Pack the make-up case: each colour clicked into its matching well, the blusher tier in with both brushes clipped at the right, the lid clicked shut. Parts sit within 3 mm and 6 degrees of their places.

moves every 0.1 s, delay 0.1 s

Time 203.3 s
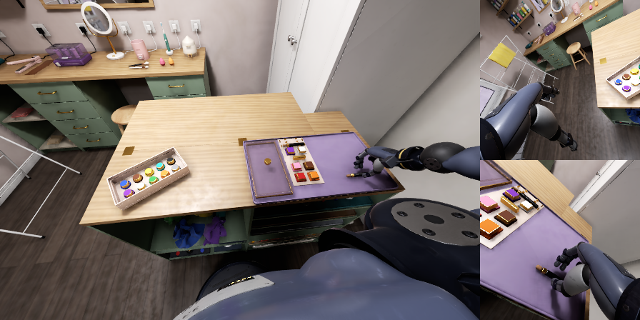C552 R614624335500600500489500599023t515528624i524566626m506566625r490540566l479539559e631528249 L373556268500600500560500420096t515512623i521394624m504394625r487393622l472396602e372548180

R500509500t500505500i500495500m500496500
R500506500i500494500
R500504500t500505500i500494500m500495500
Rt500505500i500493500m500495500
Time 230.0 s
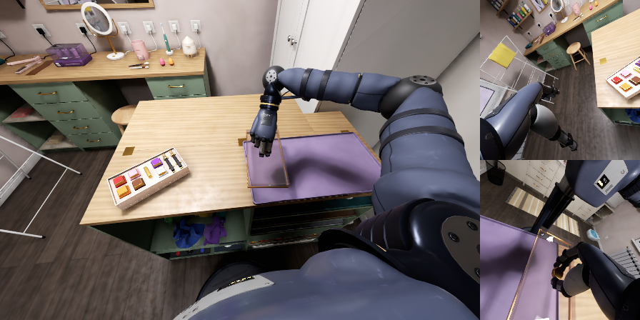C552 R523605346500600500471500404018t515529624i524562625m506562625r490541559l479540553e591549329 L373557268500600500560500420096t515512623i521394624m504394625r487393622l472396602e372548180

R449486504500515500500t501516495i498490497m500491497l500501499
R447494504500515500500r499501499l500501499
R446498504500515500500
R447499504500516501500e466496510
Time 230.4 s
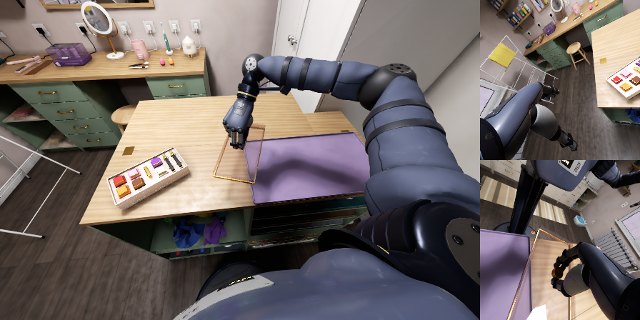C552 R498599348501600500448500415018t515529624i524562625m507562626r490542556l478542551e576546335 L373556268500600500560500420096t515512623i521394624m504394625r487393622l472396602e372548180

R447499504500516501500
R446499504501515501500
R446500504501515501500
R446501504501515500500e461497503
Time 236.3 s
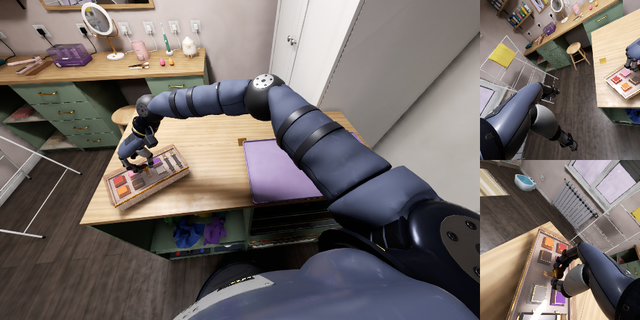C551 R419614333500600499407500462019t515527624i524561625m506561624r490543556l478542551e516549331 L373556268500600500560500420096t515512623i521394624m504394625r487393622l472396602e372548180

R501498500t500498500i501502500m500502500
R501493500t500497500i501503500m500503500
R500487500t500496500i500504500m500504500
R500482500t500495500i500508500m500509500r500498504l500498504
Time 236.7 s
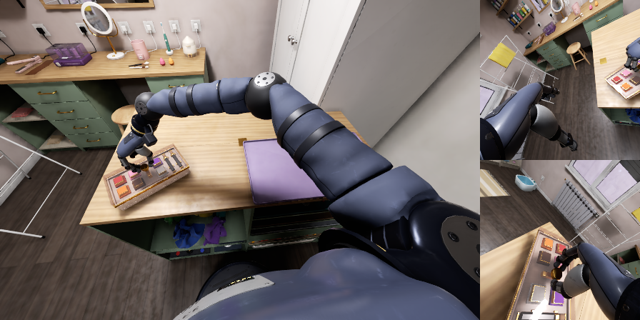C552 R419612332500600499407500462024t515524624i525564625m506563624r490543556l478542551e517548330 L373556268500600500560500420096t515512623i521394624m504394625r487393622l472396602e373548180

R501475499t500497500i499507501m500508501r500499504l500499503
R501469500i499505500r500498507l501498506
R500469500l501499504e501481498
R500471500i500501500r500500503l501499504
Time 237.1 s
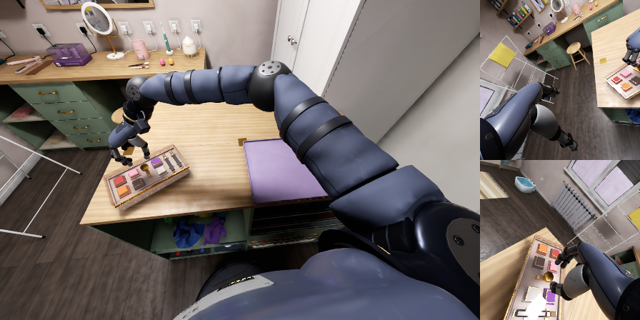C552 R419599332500600499407500462036t515521624i524572625m506572625r490540563l479539557e518541330 L373556268500600500560500420096t515512623i521394624m504394625r487393622l472396602e372548180

R500478500r500500502
R500486500r500500502
R500493500l500500501
Rr500500501
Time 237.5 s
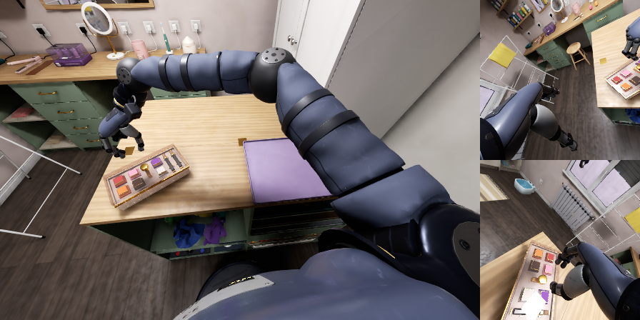C551 R419592332500600499407500462036t515521624i524572625m506572625r490540565l479539559e518538330 L373556268500600500560500420096t515512623i521394624m504394625r487393622l472396602e372548180

hold
hold
hold
hold
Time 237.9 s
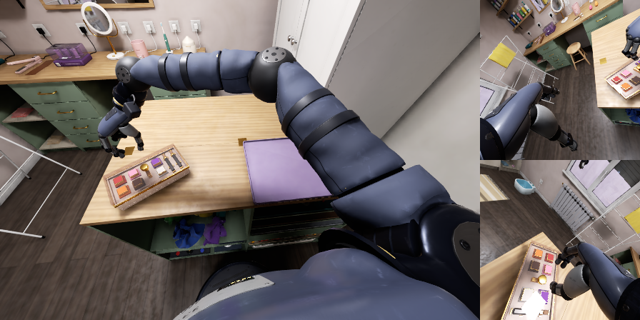C551 R419592332500600499407500462036t515521624i524572625m506572625r490540566l478539560e518537330 L373556268500600500560500420096t515512623i521394624m504394625r487393622l472396602e372548180

hold
hold
hold
hold
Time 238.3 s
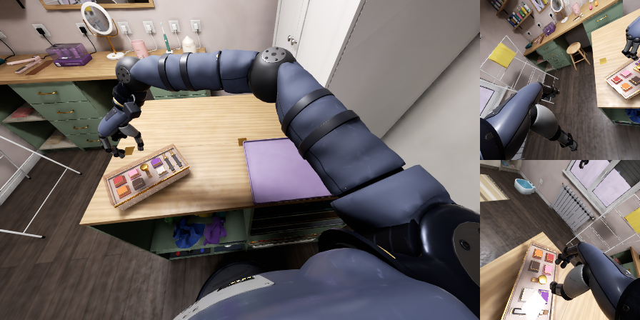C551 R419592332500600499407500462036t515521624i524572625m506572625r490540566l478539560e518537330 L373556268500600500560500420096t515512623i521394624m504394625r487393622l472396602e372548180

done
